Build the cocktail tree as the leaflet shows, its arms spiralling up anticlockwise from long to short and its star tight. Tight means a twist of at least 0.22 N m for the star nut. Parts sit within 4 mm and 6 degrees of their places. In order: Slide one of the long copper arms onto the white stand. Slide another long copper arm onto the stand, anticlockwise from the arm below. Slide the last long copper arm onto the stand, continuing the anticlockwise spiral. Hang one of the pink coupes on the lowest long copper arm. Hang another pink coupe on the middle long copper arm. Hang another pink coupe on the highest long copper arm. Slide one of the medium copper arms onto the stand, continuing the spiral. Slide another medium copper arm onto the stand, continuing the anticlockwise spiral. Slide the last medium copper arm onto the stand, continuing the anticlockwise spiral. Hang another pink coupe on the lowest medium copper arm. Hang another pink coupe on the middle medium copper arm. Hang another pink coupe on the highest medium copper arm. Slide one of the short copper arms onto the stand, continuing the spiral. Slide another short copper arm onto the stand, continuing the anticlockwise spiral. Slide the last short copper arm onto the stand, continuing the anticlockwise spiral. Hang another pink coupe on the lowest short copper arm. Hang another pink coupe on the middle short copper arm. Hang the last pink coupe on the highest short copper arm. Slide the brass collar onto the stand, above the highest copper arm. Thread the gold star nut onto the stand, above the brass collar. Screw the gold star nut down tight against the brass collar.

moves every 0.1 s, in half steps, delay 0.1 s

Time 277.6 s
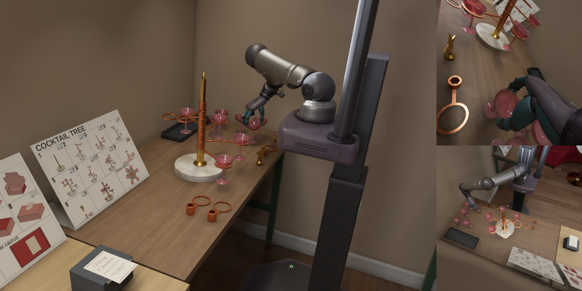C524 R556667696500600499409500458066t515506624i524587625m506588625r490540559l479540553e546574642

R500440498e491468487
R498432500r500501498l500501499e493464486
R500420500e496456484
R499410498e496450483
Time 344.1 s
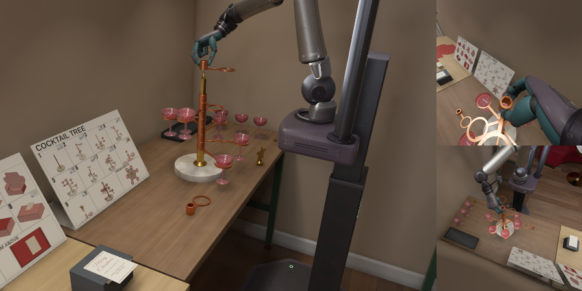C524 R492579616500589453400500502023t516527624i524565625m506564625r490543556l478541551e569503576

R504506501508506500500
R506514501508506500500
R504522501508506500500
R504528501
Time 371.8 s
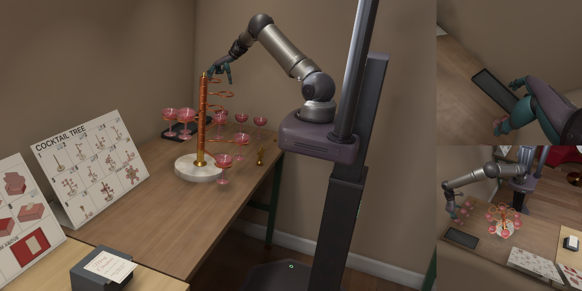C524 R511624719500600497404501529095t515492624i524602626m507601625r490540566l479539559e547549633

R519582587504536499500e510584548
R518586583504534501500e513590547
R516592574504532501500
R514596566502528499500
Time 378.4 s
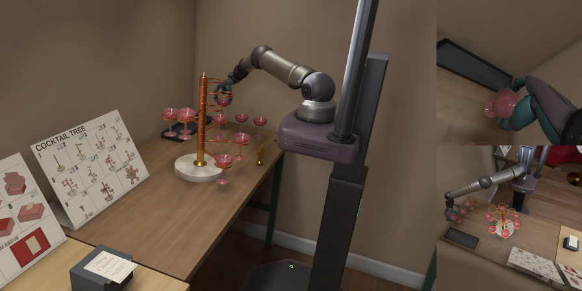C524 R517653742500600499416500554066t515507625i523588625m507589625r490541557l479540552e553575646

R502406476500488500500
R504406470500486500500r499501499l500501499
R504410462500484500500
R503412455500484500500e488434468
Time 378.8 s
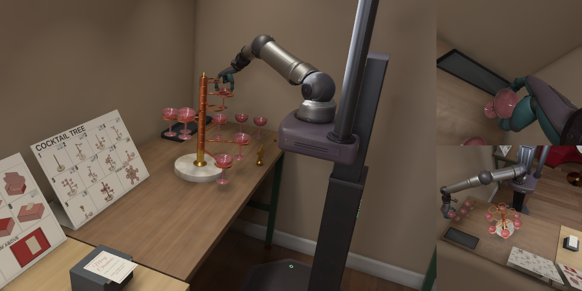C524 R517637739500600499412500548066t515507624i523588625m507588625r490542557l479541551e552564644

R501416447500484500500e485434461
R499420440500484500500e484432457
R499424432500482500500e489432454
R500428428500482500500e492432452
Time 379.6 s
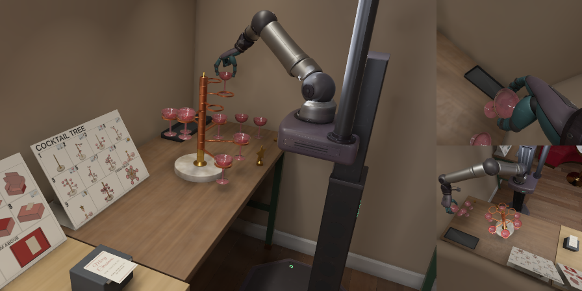C524 R517612719500600500404500529066t515507624i523588625m507588625r490542556l478541551e549540628

R505434425500480500500
R505434425498480500500
R502432426498480500500
R502432426498482500500
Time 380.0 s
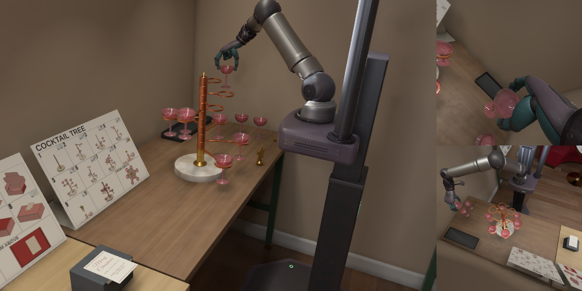C524 R518599704500600500402500517066t515507624i523588625m507588625r490542556l478541551e551527617

R501432424500482500500
R502434422500482500500e513454441
R504436419500482500500e515456440
R504440419498482500500
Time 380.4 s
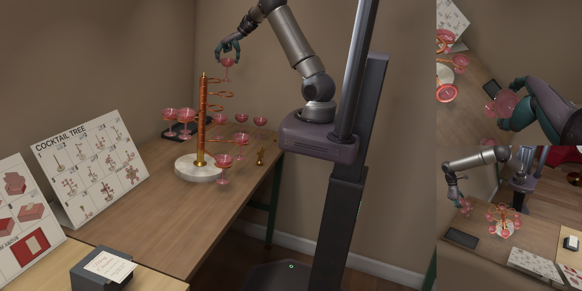C524 R518590693500600500400500508066t515507624i523588625m507588625r490542556l478541551e553520609

R505446417498482500500
R503448416500482500500
R502452414500482500500
R500452413500482500500
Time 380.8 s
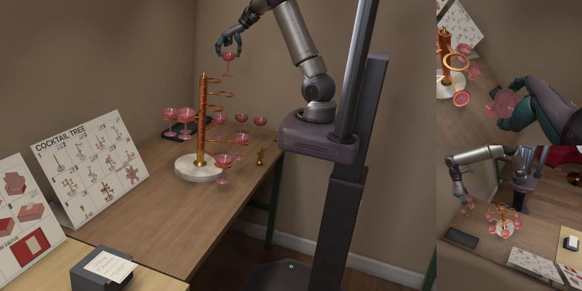C524 R518580680500600500400500497066t515507624i523588625m507588625r490542556l478541551e557513598

R500456413498484500500
R500462411498484500500
R501468409498484500500e547472440
R499474407500484500500t499511500r500501500e552472441
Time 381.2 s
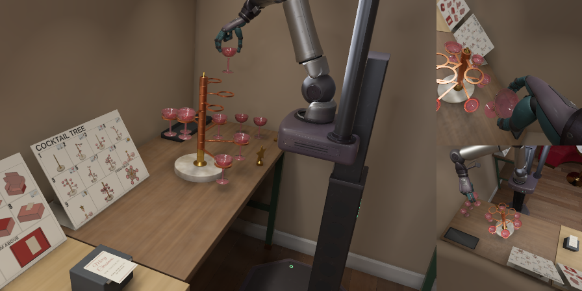C524 R518573665500600500401500488066t515507624i523588625m507588625r490542556l478541551e564506588

R498478404500486500500e560474443
R498480404500486502500
R498484404498488501500
R498488404498488500500
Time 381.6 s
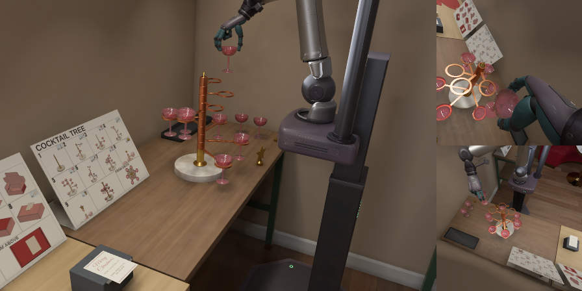C524 R517569649500600500402500479066t514507624i523588625m507588625r490543556l478541551e575502578

R496494402500488500500
R497496400500488500500
R495498400500488500500
R494498401500488500500
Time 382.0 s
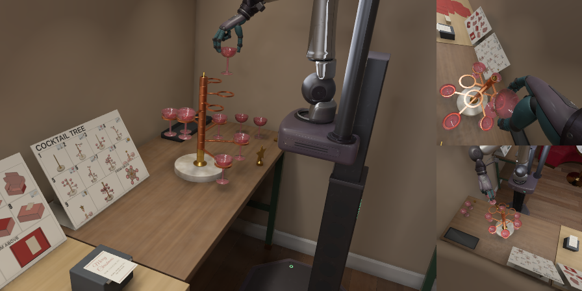C524 R516568630500600500404500471066t514507624i523588625m507588625r490543556l478541551e593499571

R492502403500490500500
R490504404500490500500
R487514408500492500500t501511500
R482524411500494500500
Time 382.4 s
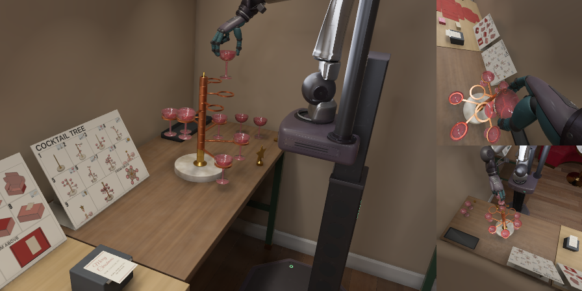C524 R515568616500600500406500466066t514507624i523588625m507588625r490543556l478541551e602499570

R478536418498496501500
R475544428
R476550442
R477554455500500500500
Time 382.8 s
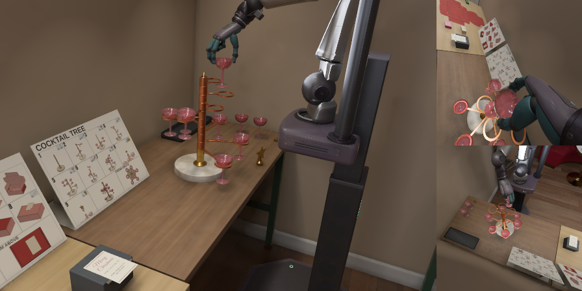C524 R510575600500600499407500463066t515507624i523588625m507588625r490543556l478541551e607500570

R481554470
R486550484
R491542496
R494534500
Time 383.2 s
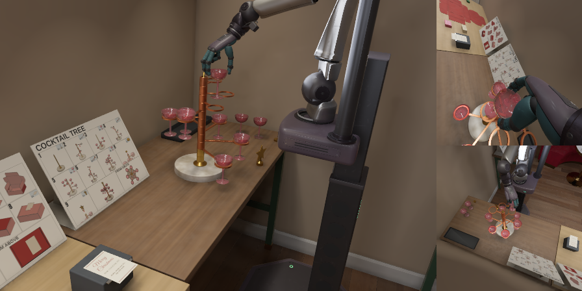C524 R507584595500600499407500463066t515507624i523588625m507588625r490543556l478541551e602499571

R497524503
R499518504
hold
hold
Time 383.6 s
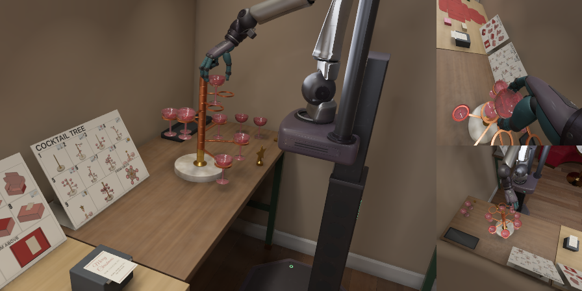C524 R506588595500600499407500463066t515507624i523588625m507588625r490543556l478541551e599499571

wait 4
R501500502
R503500503
Rt502511500m499494499
hold
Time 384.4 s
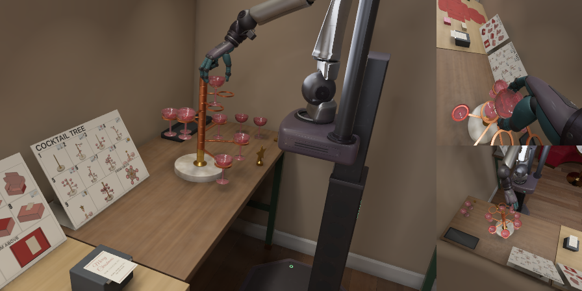C524 R506589596500600499407500463066t515507624i523588625m507588625r490543556l478541551e599499571

hold
R501500502
R503500505
R502500507
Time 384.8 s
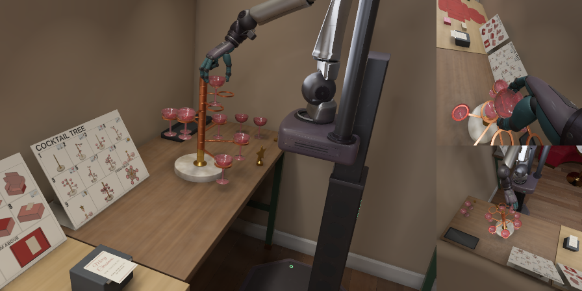C524 R506589596500600499407500463066t516507624i523588625m506588625r490543556l478541551e599499571

R502500507t499511499
R503502505
R501506502
R502510500
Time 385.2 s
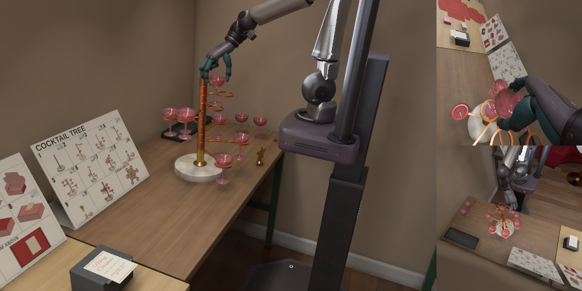C524 R506589597500600499407500463066t515507624i523588625m506588625r490543556l478541551e598499571

R501514502
R501514502
R504514501
R502514500
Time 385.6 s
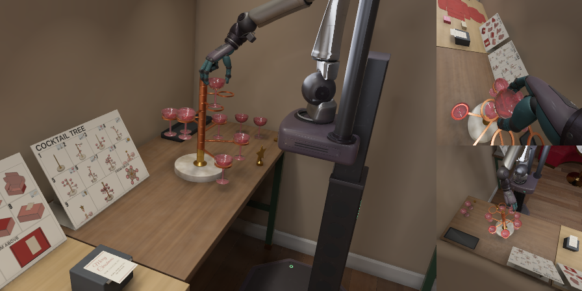C524 R506592597500600499407500463066t515507624i523588625m506588625r490543556l478541551e597499571

R504514501
R502516500
R502518500
R502520499
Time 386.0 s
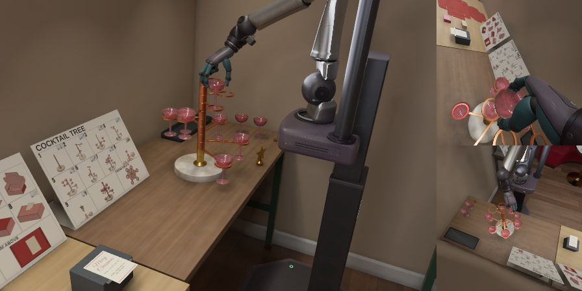C524 R506595597500600499407500463066t515507624i523588625m506588625r490543556l478541551e595499571

R504522499
R504518499
hold
Rt499511500m501494499
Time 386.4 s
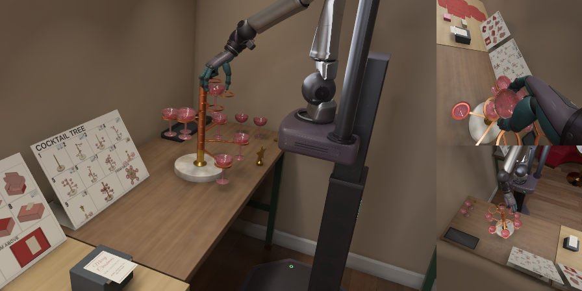C524 R506598597500600499407500463066t515507624i523588625m506588625r490543556l478541551e593499571

hold
hold
R502502500
R502508500
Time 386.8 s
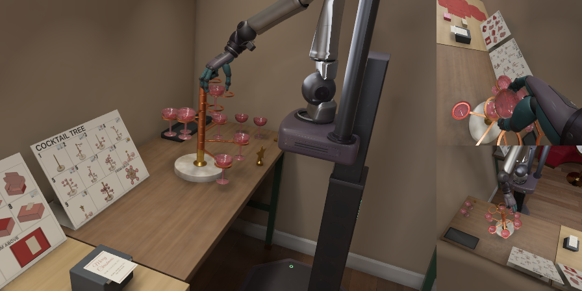C524 R506598597500600499407500463066t514507624i523587625m507588625r490543556l478541551e593499571

R502520499
R504530499
R504538501
R504542501
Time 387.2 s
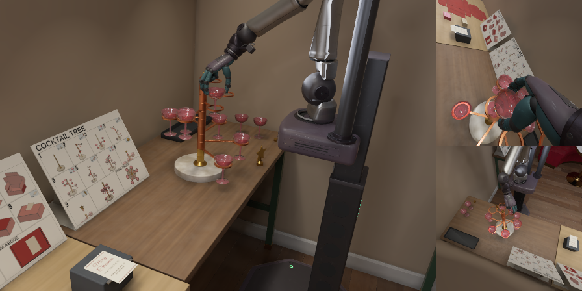C524 R506601597500600499407500463066t514507624i523587625m507588625r490543556l478541551e591499571

R502540500
R502536500
R502528500
R502520500t501511500m499494500
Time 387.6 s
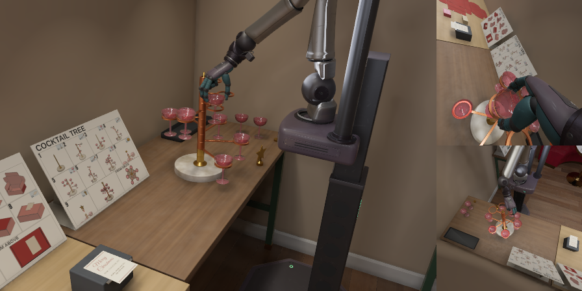C524 R506609597500600499407500463066t514507624i523587625m507588625r490543556l478541551e583500571

R502514500
R502510500
R504508501
R503504503
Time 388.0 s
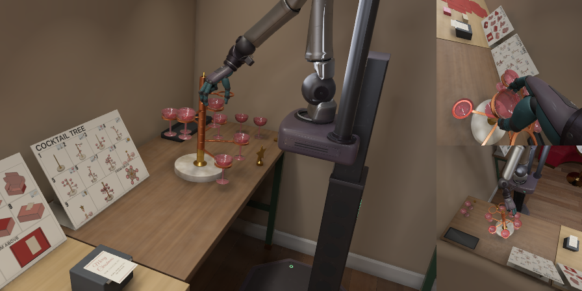C524 R506612597500600499407500463066t515507624i523587625m506588625r490543556l478541551e581500571

R503502503
hold
hold
Rt500505500i500497500m500497500
Rt499500500i499500500m500499500
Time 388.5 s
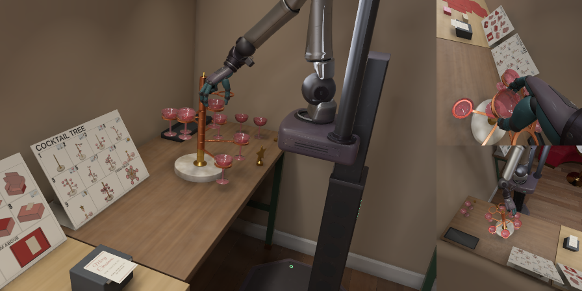C524 R506612597500600499407500463066t515507624i523588625m506588625r490543556l478541551e581500571

Rt500498500i500502500m500502500
Rt500496500i500504500m500504500
R502500500t500489500i500511500m500511500r500499502l500499501
R502500500t500485500i500514500m500513500r500498504l500498505
Rt500490500i500506500m500509500r500499503
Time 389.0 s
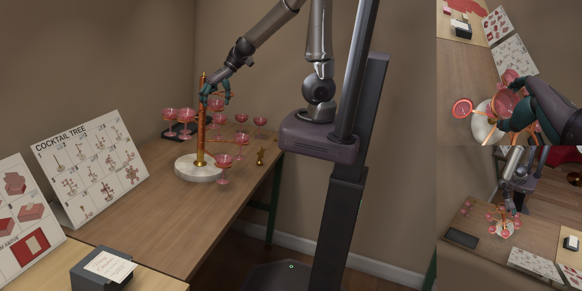C524 R506612597500600499407500463082t515499624i523596626m506596626r490542557l478541551e581500572

Ri500502500m500503500r500499506
Rl501500502
Rr500499505l501500502
Rr500500502
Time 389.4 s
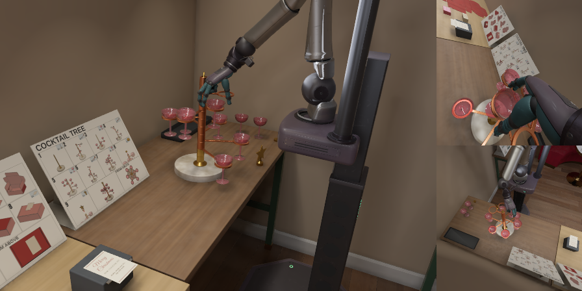C524 R506612597500600499407500463095t515492624i523601625m506602626r490541563l478539556e581500572

Rr500500502l500500502
hold
Rl500500502
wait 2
R502490499
R502480499
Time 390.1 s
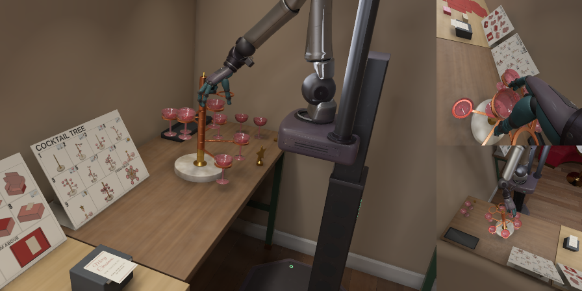C524 R506612597500600499407500463095t515492624i523602625m506602626r490540566l478539559e581500572

R502464499
R504448501
R504428499
R504412499
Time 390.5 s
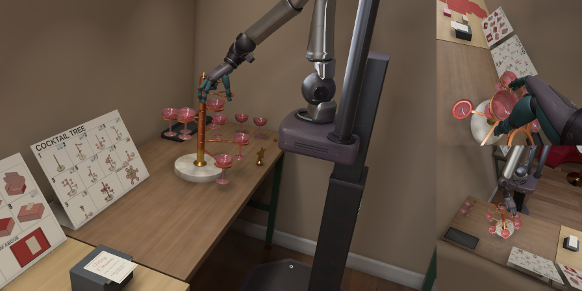C524 R506607597500600499407500463095t515492624i523602625m506602626r490540566l478539559e586499571

R507398506
R512394519
R521406547500504500500
R532430574500506500500
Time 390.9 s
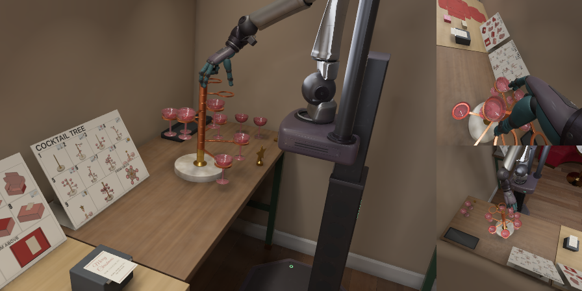C524 R507591597500600499407500463095t515492624i523602625m506602626r490540566l478539559e598499570

R541460597500508500500
R543482606500508500500
R543498612500508500500
R542504616500508500500
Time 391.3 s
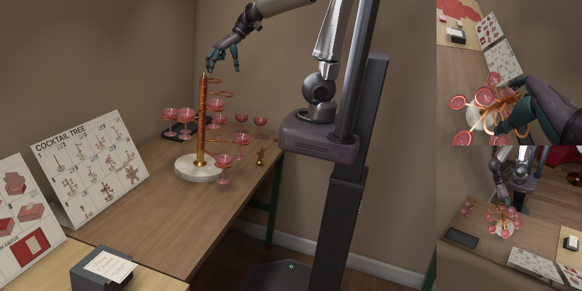C524 R513582612500600500406499467095t515492624i523602625m506602626r490540566l478539559e599499570

R542510618500508500500
R542516618500508498500e398510525
R540522618500506498500
R537528615500506498500
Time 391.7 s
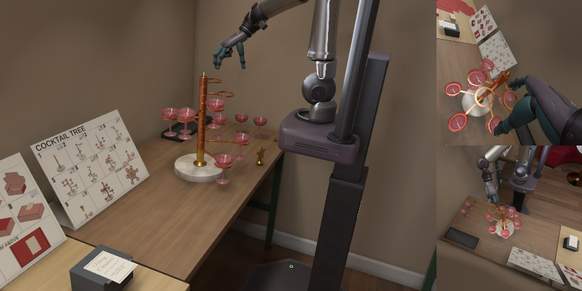C524 R520584631500600499404499472095t515492624i523602625m506602626r490540566l478539559e586499573

R533536612500506500500
R530544609500506500500
R526552606502506500500
R525556603502506500500
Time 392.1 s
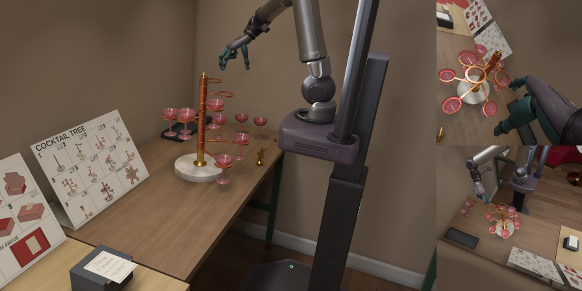C524 R526590653500600499403500475095t515492624i523602625m506602626r490540566l478539559e565506586

R526562600
R526566600500504500500e446558596
R526570600500504500500e454564598
R524572599500506500500e464568598
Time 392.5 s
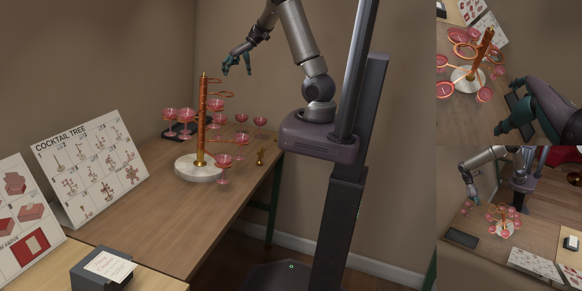C524 R529600668500600499403500478095t515492624i523602625m506602626r490540566l478539559e558512598

R523572595e478568595
R522572592502504500500e486570594
R522570592502504500500e493572591
R521570594502504500500e500578589
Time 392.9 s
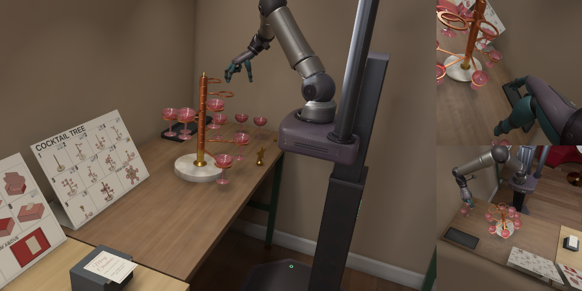C524 R533613687500600499402500480095t515492624i523602625m506602626r490540566l478539559e552527619

R521570594502504500500e508582589
R523570595502504500500e517586587
R525570595501506502500e524590585
R525572595
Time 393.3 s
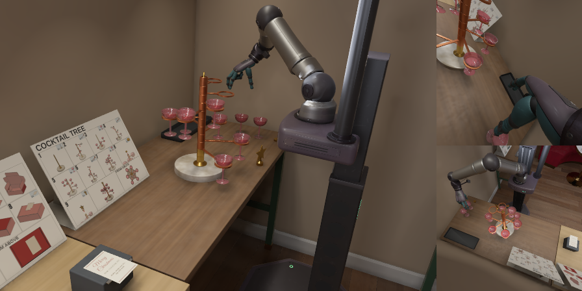C524 R537626704501600499402500483095t515492624i523602625m506602626r490540566l478539559e555542634

R524576591502504500500
R522580584502504500500
R516588574502504500500
R512594565
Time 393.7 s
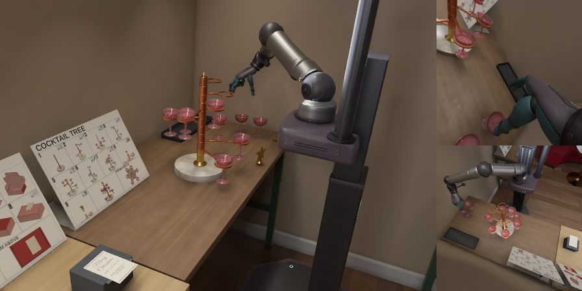C524 R541639719500600499401500485095t515492624i523602625m506602626r490540566l478539559e562559647

R506594547
R504590532502502500500
R502578517
R504566507
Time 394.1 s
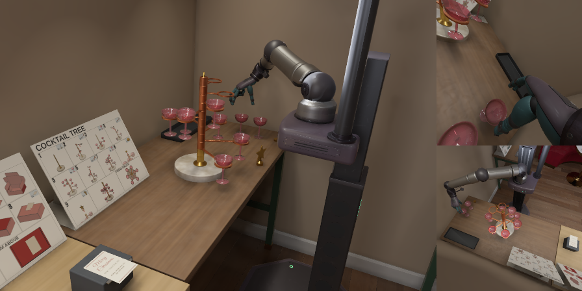C524 R542653727500600499401500486095t515492624i523602625m506602626r490540566l478539559e567573652

R502548500
R502532499
R502516499
hold
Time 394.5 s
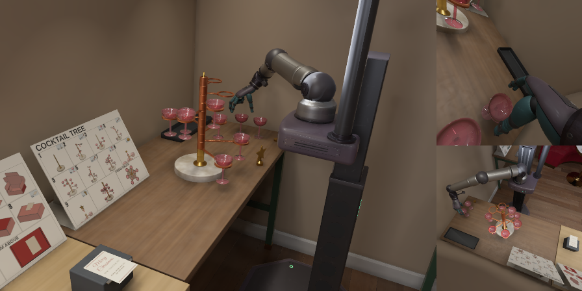C524 R542663728500600499401500487095t515492624i523602625m506602626r490540566l478539559e569581654

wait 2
R501498496
hold
R501500496
R502504499
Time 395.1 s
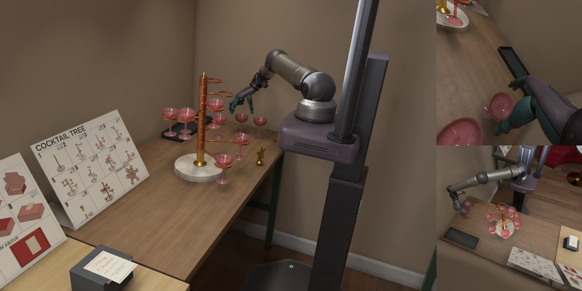C524 R542664728500600499401500487095t515492624i523602625m506602626r490540566l478539559e569581654

R504510499
R506518500
R504522499
R502526499
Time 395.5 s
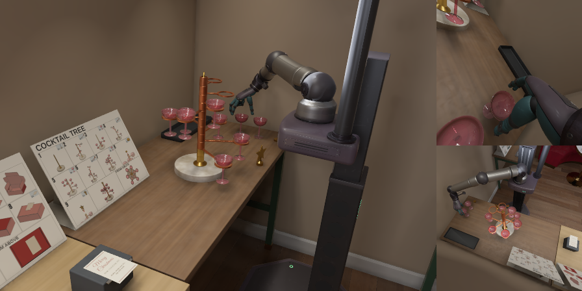C524 R543666729500600500401500487095t515492624i523602625m506602626r490540566l478539559e570582654

R502522499
R502516499
R503510497
hold
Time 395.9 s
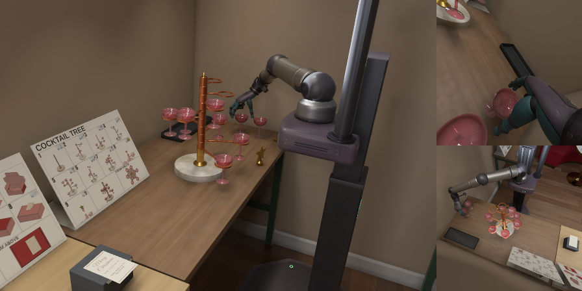C524 R543670729500600499401500486095t515492624i523602625m506602626r490540566l478539559e571586655

hold
R500498498
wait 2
Rt500505500i500495500m500496500
hold
